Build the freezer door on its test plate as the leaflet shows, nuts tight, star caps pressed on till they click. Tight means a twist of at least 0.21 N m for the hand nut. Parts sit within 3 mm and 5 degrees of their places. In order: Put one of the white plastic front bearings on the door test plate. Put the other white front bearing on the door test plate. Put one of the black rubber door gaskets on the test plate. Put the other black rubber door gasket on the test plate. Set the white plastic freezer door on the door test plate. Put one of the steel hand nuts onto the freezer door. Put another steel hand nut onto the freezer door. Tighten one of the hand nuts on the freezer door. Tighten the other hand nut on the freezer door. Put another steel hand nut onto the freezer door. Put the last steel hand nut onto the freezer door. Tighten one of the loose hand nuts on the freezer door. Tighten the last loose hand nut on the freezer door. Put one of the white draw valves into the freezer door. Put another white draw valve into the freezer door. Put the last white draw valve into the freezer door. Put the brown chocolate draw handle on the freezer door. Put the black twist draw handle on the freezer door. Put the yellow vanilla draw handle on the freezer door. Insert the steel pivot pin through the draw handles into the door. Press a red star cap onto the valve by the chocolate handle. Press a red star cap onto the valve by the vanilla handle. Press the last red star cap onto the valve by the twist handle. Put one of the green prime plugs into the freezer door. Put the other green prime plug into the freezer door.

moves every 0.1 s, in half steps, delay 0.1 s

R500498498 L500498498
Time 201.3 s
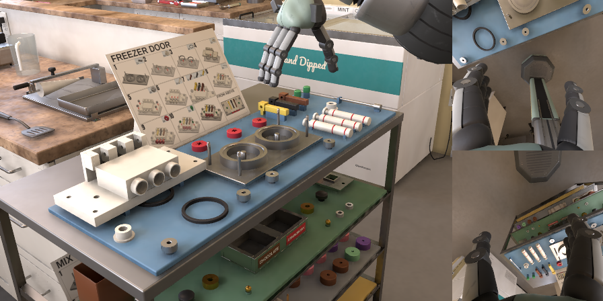C525 R620567509500600500409500459126t500425645i523574647m500574647r477574647e691488523 L535569487500600500591500541126t500576645i523426647m500426647r477426647e492489429

B503499503
B510496511
R502500500 B520493522
L501502504 B529490532
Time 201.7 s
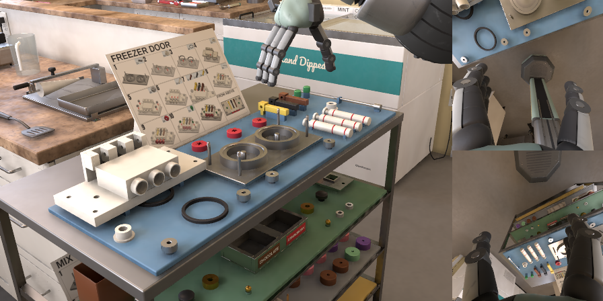C525 R616566512500600500410500455126t500425645i523574647m500574647r477574647e687488529 L532568487500600500590500545126t500576645i523426647m500426647r477426647e491489429

B538487540
B544485546
B549483553
B551483556
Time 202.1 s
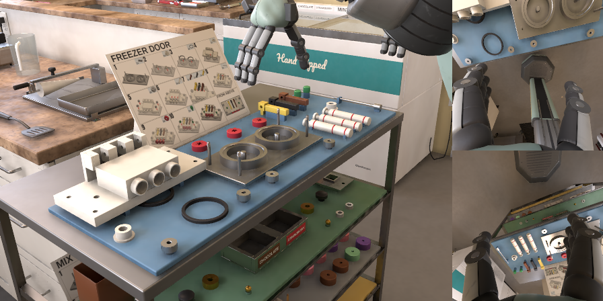C525 R599567531500600499417500444126t500425645i523574647m500574647r477574647e667488556 L519569495500600500582500557126t500576645i523426647m500426647r477426647e487489430

B551484556
B548484553
B545485550
B540487544
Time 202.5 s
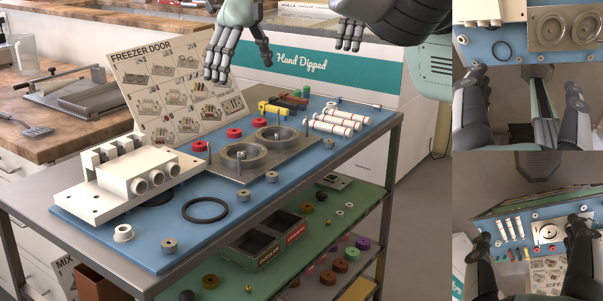C525 R576567547500600500428500431126t500425645i523574647m500574647r477574647e639488584 L503569498500600500572500569126t500576645i523426647m500426647r477426647e482489429

B533489535
B524491526
B514495515
hold
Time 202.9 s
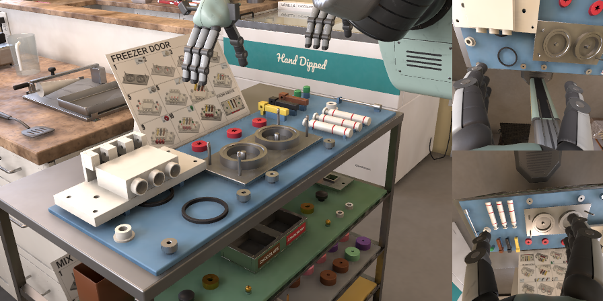C525 R563567555500600499434500425126t500425645i523574647m500574647r477574647e623488596 L494569500501600500566500575126t500576645i523426647m500426647r477426647e479489428

R506496491
hold
hold
hold
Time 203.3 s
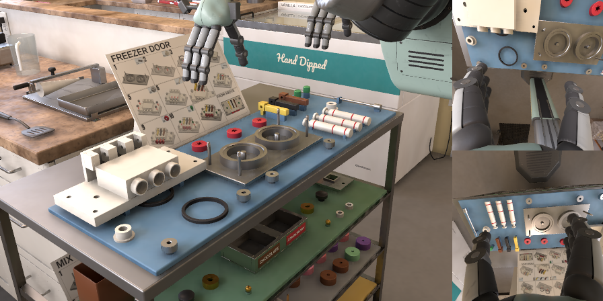C525 R564567553500600500434500425126t500425645i523574647m500574647r477574647e623488596 L495569498500600500566500575126t500576645i523426647m500426647r477426647e479489428

hold
hold
hold
hold
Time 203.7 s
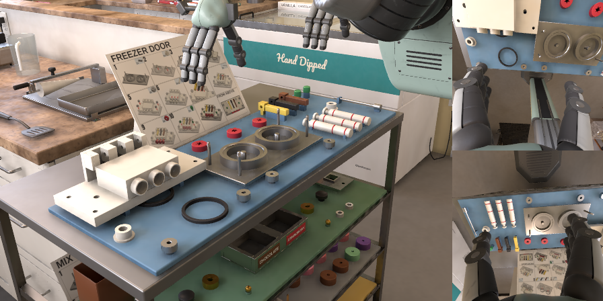C525 R563567554500600500434500425126t500425645i523574647m500574647r477574647e622488596 L494569500500600500566500575126t500576645i523426647m500426647r477426647e479489428

R509500514500498500500t500502500i500498500m500498500r500498500e515496499 L492500488500482500500t500497500i500503500m500503500r500503500e506490491
R512508536500496500500t500506500i500494500m500494500r500494500e533490499 L478508479500462500500t500494500i500506500m500506500r500506500e511480478
R515532559500492502500t500509500i500491500m500491500r500491500e545492502 L466528468500438500500t500491500i500509500m500509500r500509500e512480466
R520556576500488502500t500510500i500490500m500490500r500490500e551498503 L456550457500420500500t500490500i500510500m500510500r500510500e508488463
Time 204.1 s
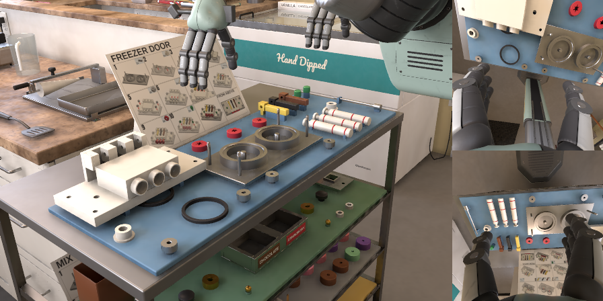C525 R565570561500600500436500423119t500430646i523567647m500567647r477567647e629486596 L490572495501600500543500590120t500570645i523433647m500433647r477433647e481486424

R525568590500488502500t500510500i500490500m500490500r500490500e548504505 L451558454500410498500t500490500i500510500m500510500r500510500e499514461
R526568594500488502500t500508499i500490499m500490499r500490499e542524512 L449556454500408500500t500492500i500510500m500510500r500510500e486538460
R524570594500488502500t500506499i500490499m500490499r500490499e534542520 L447558451500408500500t500494500i500510500m500510500r500510500e486548460
R523572589500488502500t500506500i500489500m500489500r500489500e528556523 L449558452500410500500t500494500i500511500m500511500r500511500e488548460
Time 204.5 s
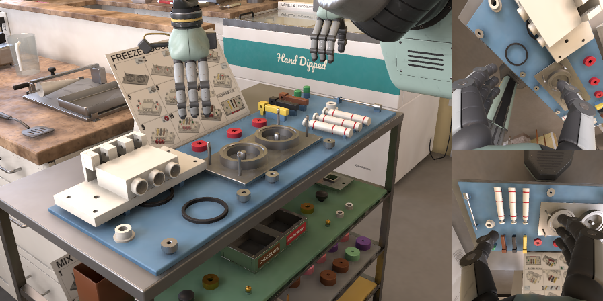C525 R569584579499600498443498418098t500440645i523556647m500556647r477556647e637489597 L479584486502600500483500599099t500560646i523444647m500444647r477444647e480489416

R523574587500486500500t500507500i500489500m500489500r500489500e522558521 L449556452500408500500t500493500i500511500m500511500r500511500e488552462
R523574587502486500500t500508500i500489500m500489500r500489500e515550516 L449554454500410500500t500492499i500511500m500511500r500511500e491552465
R523574589502488502500t500509500i500489500m500489500r500489500e509546512 L447554451498408500500t500492499i500511500m500511500r500511500
R525570588502488502500t500509499i500489500m500489500r500489500e511554513 L448556449498408500500t500491500i500512500m500512500r500512500
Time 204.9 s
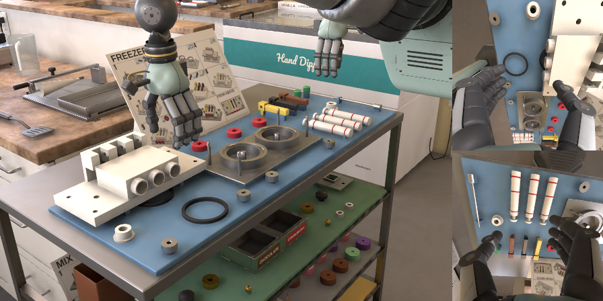C525 R575603602499600497453497412076t500448645i523541646m500541646r477541646e644503602 L466598475502600501418501557076t500552645i523458647m500458647r477458647e477503405

R525566588500488502500t500510499i500494500m500494500r500494500e509556512 L450556450498410500500t500491500i500510500m500510500r500510500
R526566586500488502500t500510500i500495500m500495500r500495500e500556510 L450558448498410500500t500490500i500505500m500505500r500505500
R520558574502490502500t500510500i500496500m500496500r500496500e496544507 L448558449498408500500t500490500i500503500m500503500r500503500
R517550559502492502500t500510500e490542506 L449556452500410498500t500490500
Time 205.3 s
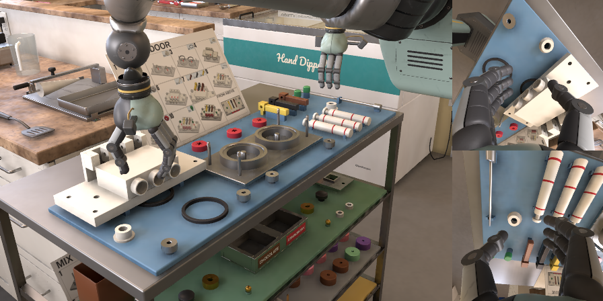C525 R580617620499600496461496408058t500459645i523534647m500534647r477534647e645514604 L454611464503600501400503491057t500542645i523467647m500467647r477467647e478511399

R510540535502494500500t500503500e493532505 L453552454500416500500t500499500i500503500m500503500r500503500e499542485
R506532512t500510498i500493499m500493499r500493499e489520504 L458550460498426500500t500492499i500506499m500506499r500506499e498542491
R502522500t500502500i500499500m500499500r500499500e491512502 L472544471498450500500t500497500i500501500m500501500r500501500
R502512500t500503500i500499500m500499500r500499500e494506501 L485534484500474500500
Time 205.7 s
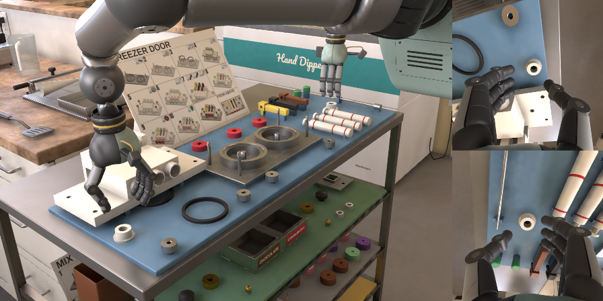C525 R581624625499600497463496407046t500466644i523530646m500530646r477530646e645519605 L446621456503600502418504444048t500536645i523471647m500471647r477471647e478518397

R502506498i500502501m500502501r500502501e494500501 L497522495t500498500
Ri500502500m500502500r500502500 L502514498r500498500e497516505
Li500499500m500499500e497510503
L503502497
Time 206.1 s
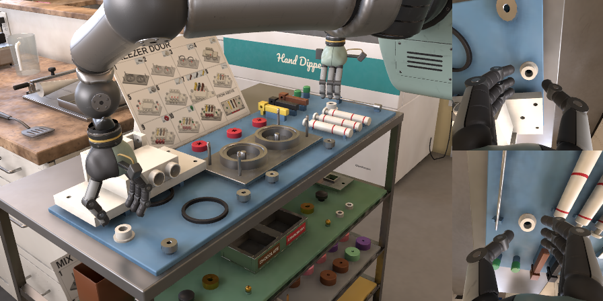C525 R581626625499600497463497407047t500467645i523531646m500531646r477531646e644519605 L444627455503600502421504438047t500534645i523469647m500469647r477469647e477522397

hold
L502498498
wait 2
R502498498
R504496499 L504496499
hold
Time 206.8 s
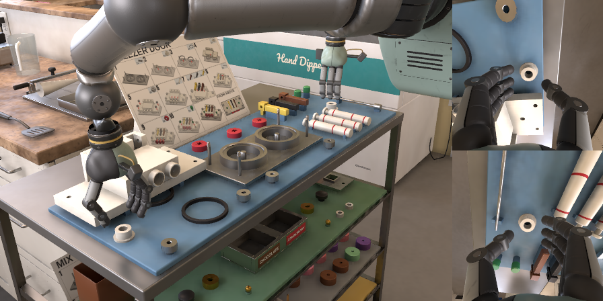C525 R581626625499600497463497407047t500467645i523532646m500532646r477532646e644519605 L444626455503600502421504438047t500534645i523469647m500469647r477468647e477522397

R502498498
hold
hold
L503516497
L503530495500498502500
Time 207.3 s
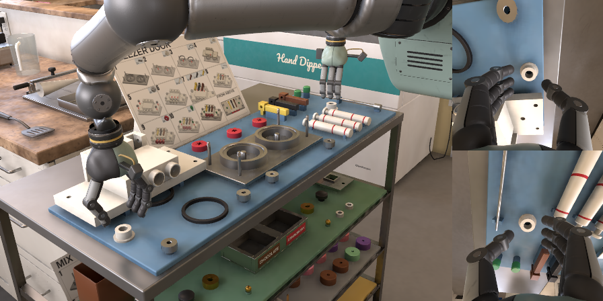C525 R581625625499600497463497407047t500467645i523532646m500532646r477532646e644519605 L445628455503600502421504438047t500534645i523469647m500469647r477468647e477523397

L501532496
L500526498
L500520498
L502514498
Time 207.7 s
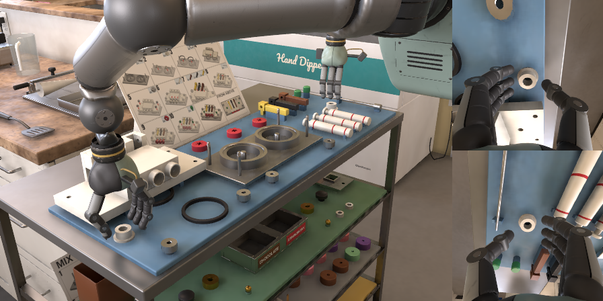C525 R581625625499600497463497407047t500467645i523532646m500532646r477532646e644519605 L444634454502600502422503438047t500534645i523469647m500469647r477468647e477525398

L502506498
hold
hold
Lt500496500i500504500m500504500r500504500
Lt500493500i500507500m500507500r500507500
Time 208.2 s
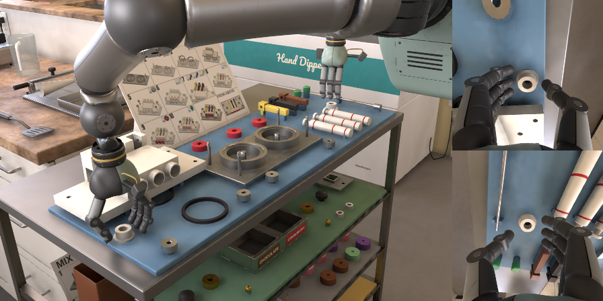C525 R581625625499600497463497407047t500467645i523532646m500532646r477532646e644519605 L444635454502600502422503438046t500533645i523469647m500469647r477469647e477525398

Lt500490500i500510500m500510500r500510500
Lt500495500i500506500m500506500r500505500
Lt500495500i500506500m500506500r500506500
Lt500498500i500501500m500501500r500501500
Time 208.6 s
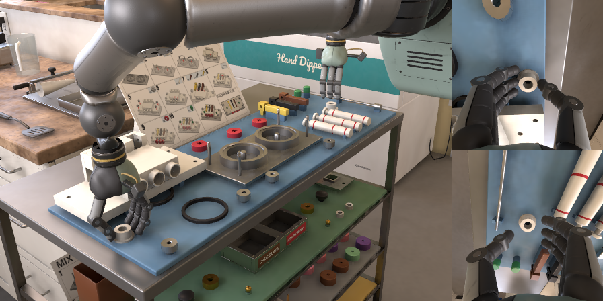C525 R581625625499600497463497407047t500467645i523532646m500532646r477532646e644519605 L444635454502600502422503438031t500526645i523478647m500477647r477477647e477525398

Lt500494498i500503499m500503499r500503499
Lt500491497i500504498m500505498r500504498
Lt500489497m500507498r500505499
Lt500492497i500503499r500503499
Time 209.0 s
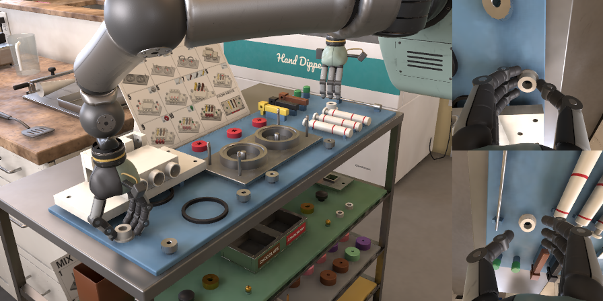C525 R581625625499600497463497407047t500467645i523532646m500532646r477532646e644519605 L444635454502600502422503438027t500522644i523482645m500477647r477481645e477525398

Lt500492498i500503500m500510498r500503500
Lm500511497
hold
Li500502500m500512497r500501500
Li500501500m500510498
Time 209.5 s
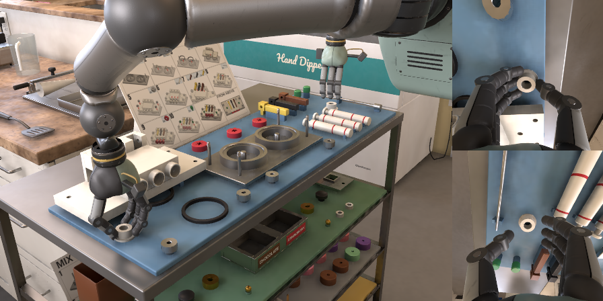C525 R581625625499600497463497407047t500467645i523532646m500532646r477532646e644519605 L444635454502600502422503438027t500521644i523485645m500477647r477484645e477525398

L502486498t500495499i500499500m500509498
L504464501t500496499m500508498r500499500
L505436503t500497500
L508408508m500508498
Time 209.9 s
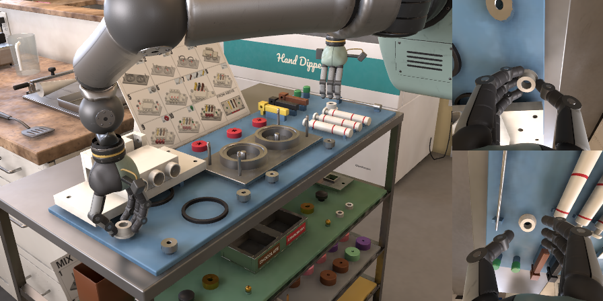C525 R581625625499600497463497407047t500467645i523532646m500532646r477532646e644519605 L445630455502600502422503438027t500521644i523485645m500476648r477484645e478523396

L526408530t500497500i500499501r500499501e501464506
L552436559t500497499m500507498
L568462581t500497499r500499500
L575484593t500498499i500499500m500506498r500499500
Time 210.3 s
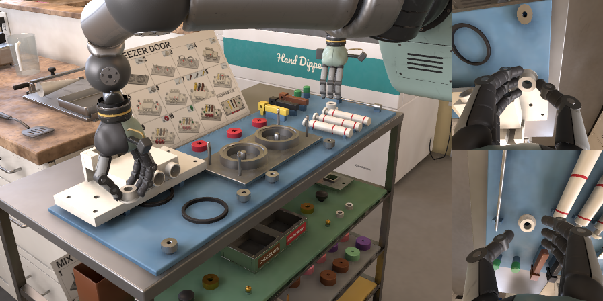C525 R581625625499600497463497407047t500467645i523532646m500532646r477532646e644519605 L452613464502600502422503438028t500523645i523483646m500477647r477483646e477517400

L576496597t500499499m500505499r500498500
L575498595i500498500
L575498593t500497499i500499500m500506498r500499500e482492590
L578498591t500493499i500501500m500507498r500501500e487490595
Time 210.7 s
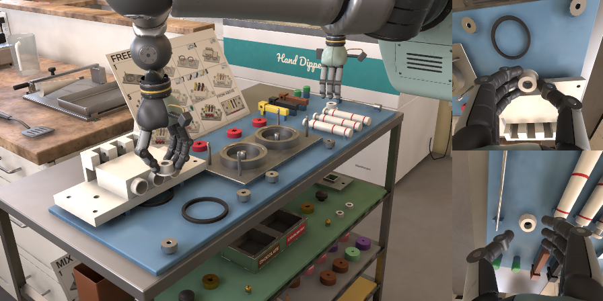C525 R581626625499600497463497407047t500467645i523532646m500532646r477532646e644519605 L469613485502600502422502438028t500524645i523482646m500478647r477481646e472516417

L580496592t500491497i500503499m500508497r500503499e492492599
L578496589t500491497m500508498e499496602
L576496591t500493498m500508498e505498604
L572502590t500494499m500508498e513504607
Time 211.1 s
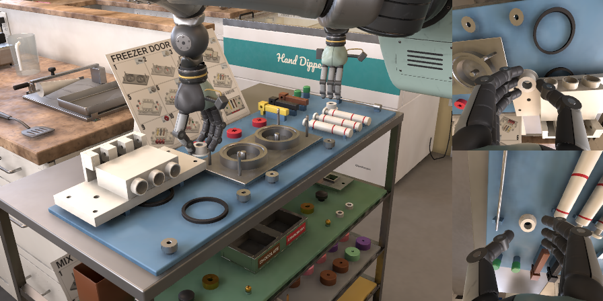C525 R581626625499600497463497407047t500467645i523532646m500532646r477532646e644519605 L486612505502600502422502438027t500522644i523484645m500477647r477484645e472514440

L573502592t500495499m500509498e519506607
L579502594m500508498e532490614
L568514581t500496499i500499501m500507498r500499501e535490600
L545534553t500497499e527512572
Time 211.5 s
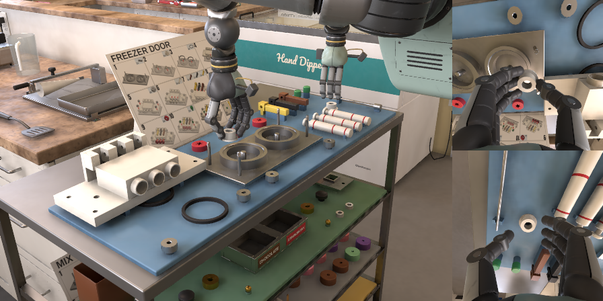C525 R581625625499600497463497407047t500467645i523532646m500532646r477532646e644519605 L502613526502600502422503438027t500522645i523485645m500477647r477484645e478513463

L523546524e514530540
L505538505t500498499i500499500m500506498r500499500e503526515
L499530496
L499520496m500506499
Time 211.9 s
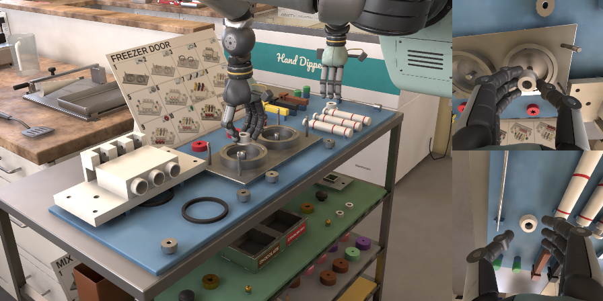C525 R581625626499600497463497407047t500467645i523532646m500532646r477532646e644518605 L506622532502600502422503438028t500523645i523483646m500478647r477483646e480518469

L500510498t500496499m500507498
Lt500494499i500501500m500508498r500501500
hold
hold
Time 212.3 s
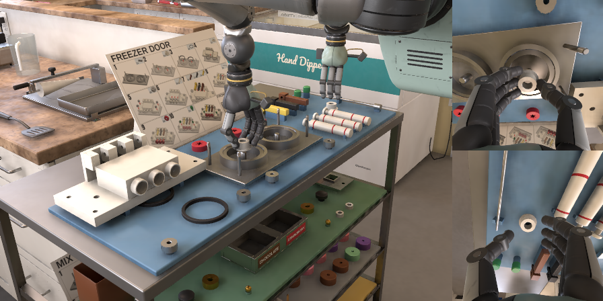C525 R581626626499600497463497407047t500467645i523532646m500532646r477532646e644519605 L507624532502600502422503438027t500523645i523483646m500478647r477483646e480519469

Lm500507499
Lt500496499
Lt500497499i500499500m500506498r500499500
L499500496t500498499m500506498
